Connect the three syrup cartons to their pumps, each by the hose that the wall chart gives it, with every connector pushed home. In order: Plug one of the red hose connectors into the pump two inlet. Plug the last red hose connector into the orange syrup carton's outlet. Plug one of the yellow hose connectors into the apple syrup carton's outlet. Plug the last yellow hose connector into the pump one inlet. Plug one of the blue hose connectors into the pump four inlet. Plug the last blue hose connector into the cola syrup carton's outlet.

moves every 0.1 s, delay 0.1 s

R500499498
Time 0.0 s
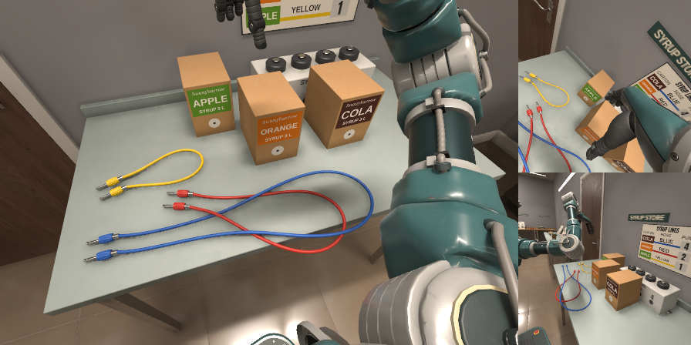C551 R491536344500600500450500587096t515488623i521606624m504606625r487607622l472604602e561546327 E470551

E500490
E500469
E500447
E500440
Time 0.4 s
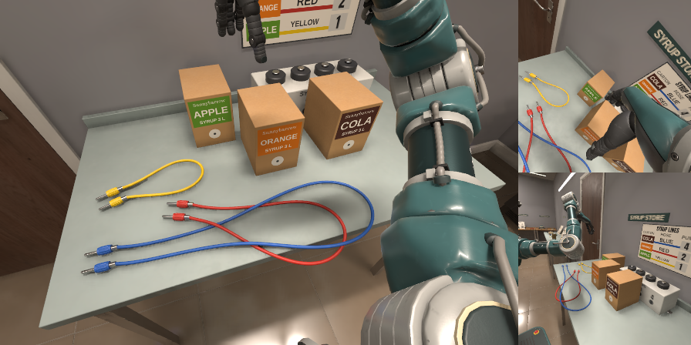C546 R491539343500600500450500587096t515488623i521606624m504606625r487607622l472604602e561548326 E470545

R499500498 E500454
hold
hold
hold
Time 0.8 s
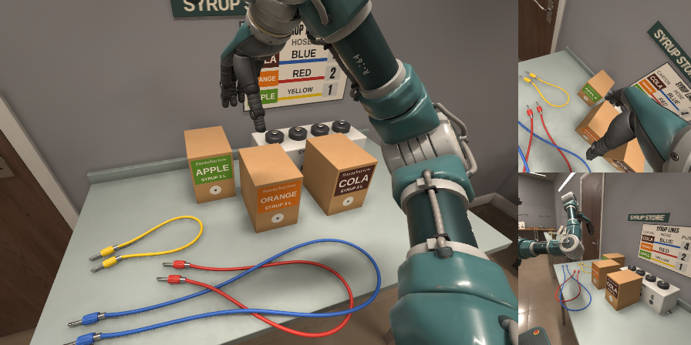C537 R491543342500600500450500587096t515488623i521606624m504606625r487607622l472604602e561553325 E470536

hold
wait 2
R498511501500502499500e510500496
R497524503499504499500e517500493
R496537505497506499500e524501490
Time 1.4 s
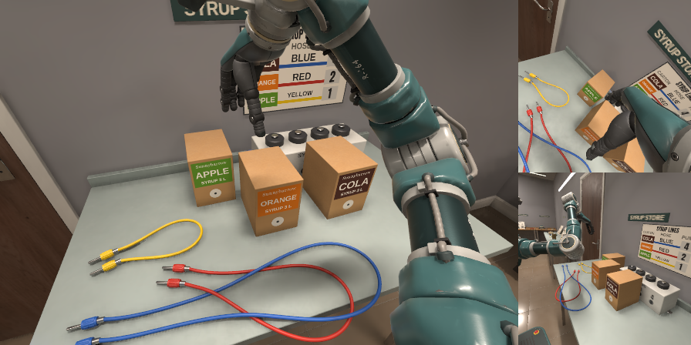C536 R491546343501600499452501588096t515488623i521606624m504606625r487607622l472604602e565552324 E470536

R495546507496508499500e519506492
R494552508496509498500e514512495
R493554508497509498500e508517498
R493554508497509499500e506521499
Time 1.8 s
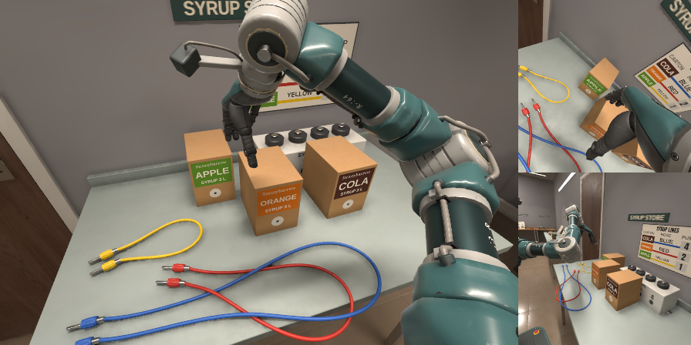C536 R489566346503600493462507592096t515488623i521606624m504606625r487607622l472604602e570556322 E470536

R494553508496509499500
R492547508494512499500
R490539509493515498500
R487526509493517498500
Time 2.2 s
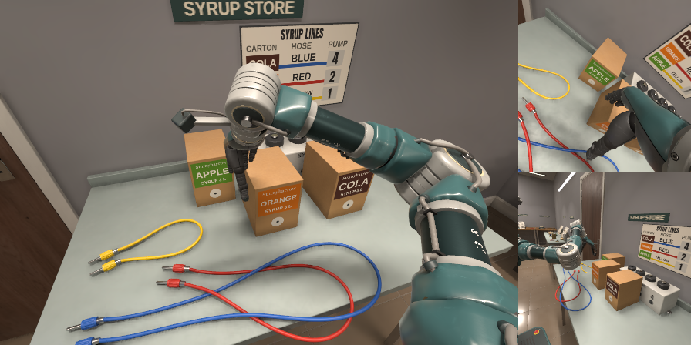C536 R486588350503599485478515596096t515488623i521606624m504606625r487607622l472604602e567564323 E470536

R487514509493517499500
R487505508492517500500
R487500507492517500500e481489507
R487496506492517500500
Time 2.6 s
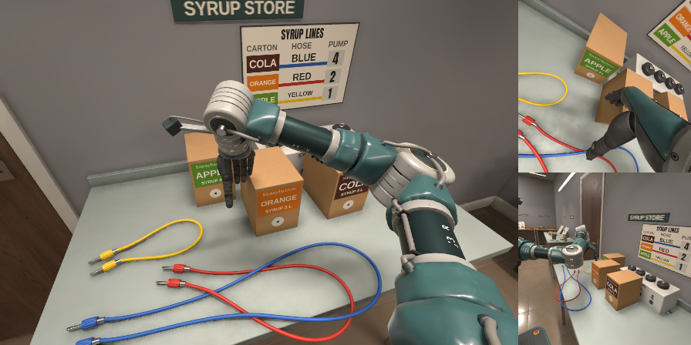C536 R481594354499596473502527596096t515488623i521606624m504606625r487607622l472604602e558563327 E470536

R487493506492517501500
R488492506492517502500
R488489507492517502500
R487488506492517503500
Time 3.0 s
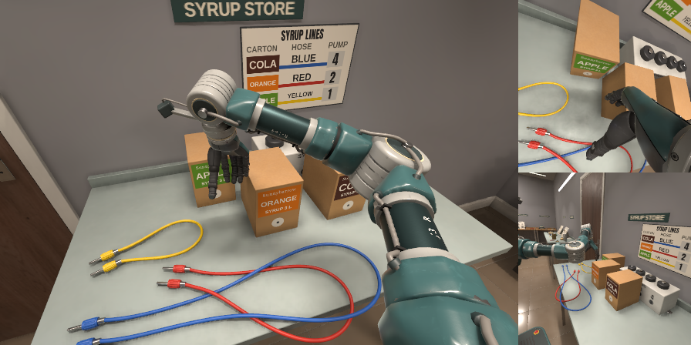C536 R475591357489592463525539589096t515488623i521606624m504606625r487607622l472604602e549561329 E470536

R487487505493517503500
R488486505493518503500e494459497
R489486504493518504500e496451496
R491483505494519505500e495465496
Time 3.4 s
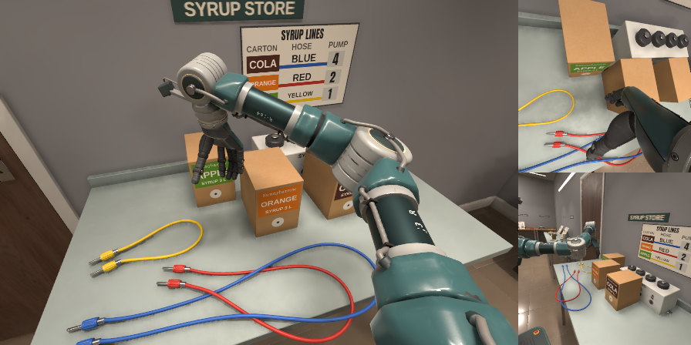C537 R469585359476587457544549575096t515488623i521606624m504606625r487607622l472604602e545548328 E470536

R489485505494517505500e491484498
R488487506494517506500
R488487505494517506500
R489488504495517506500
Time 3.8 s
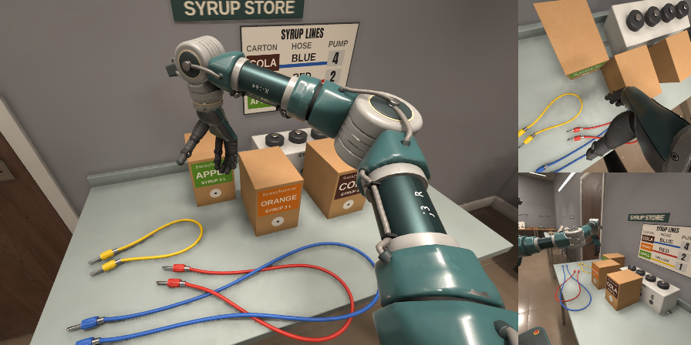C536 R464579362457580458557560556096t515488623i521606624m504606625r487607622l472604602e541544328 E470536

R490488503496516506500
R492491502496512505500
R494493501498508503500
R496497500499504502500
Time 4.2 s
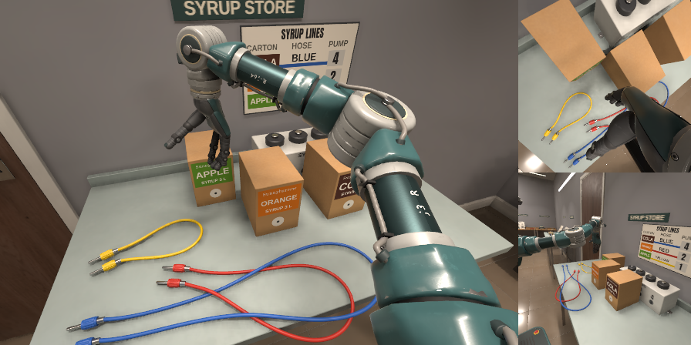C536 R460575364444574463562567540096t515488623i521606624m504606625r487607622l472604602e539544328 E470536

hold
hold
R500499498
hold
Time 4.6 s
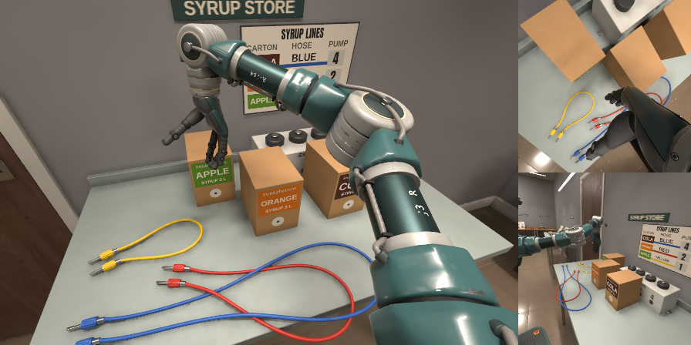C536 R459574364442573464562568538096t515488623i521606624m504606625r487607622l472604602e539544328 E470536

hold
R500499497
hold
R499499497
R499499498
hold
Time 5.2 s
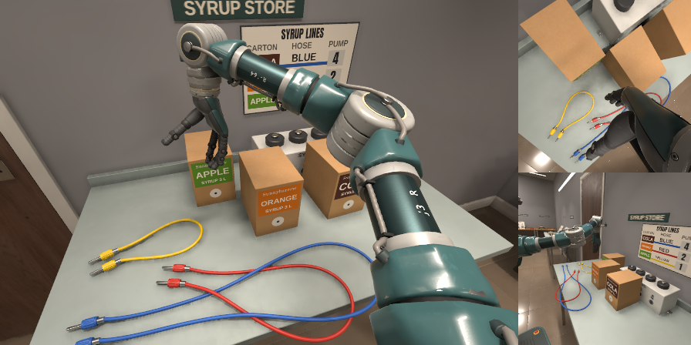C536 R459574364442573464562568538096t515488623i521606624m504606625r487607622l472604602e539544328 E470536

hold
B501497497
B504489488
B508477476
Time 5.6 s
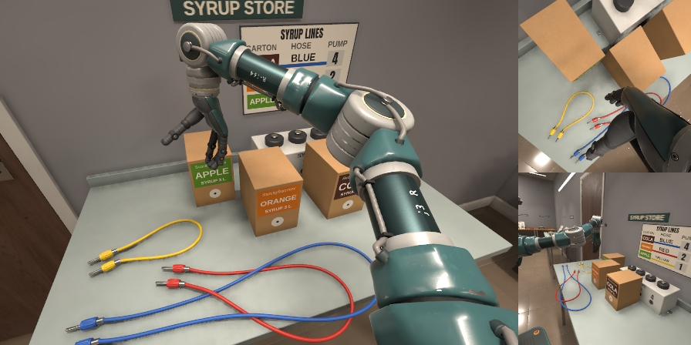C536 R459574364442573464562568538096t515488623i521606624m504606625r487607622l472604602e540544329 E470536

B512466464
B514458456
B515455453
B514457455
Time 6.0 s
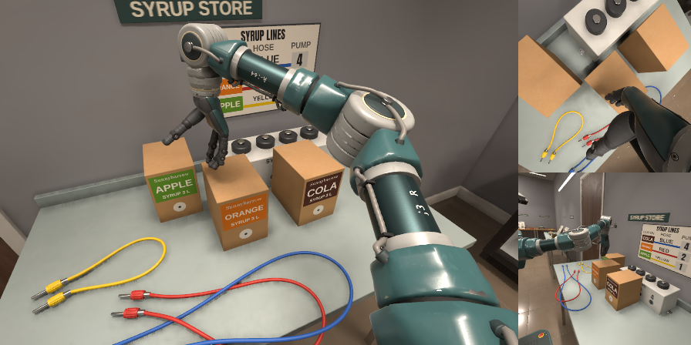C537 R459574364442573464562568538096t515488623i521606624m504606625r487607622l472604602e539544328 E470536

B512463461
B509473471
B505484484
hold
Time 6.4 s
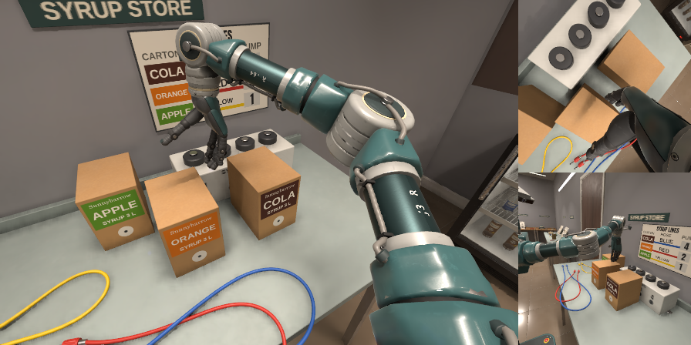C537 R458574363442573464562569538096t515488623i521606624m504606625r487607622l472604602e538543327 E470536

hold
hold
hold
hold
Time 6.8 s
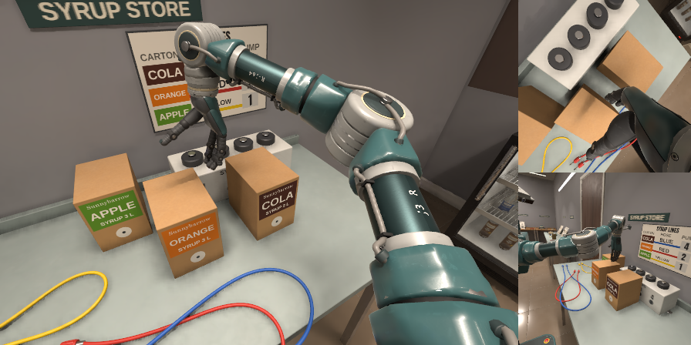C536 R459574364442573464562568538096t515488623i521606624m504606625r487607622l472604602e539544329 E470536

hold
hold
hold
hold
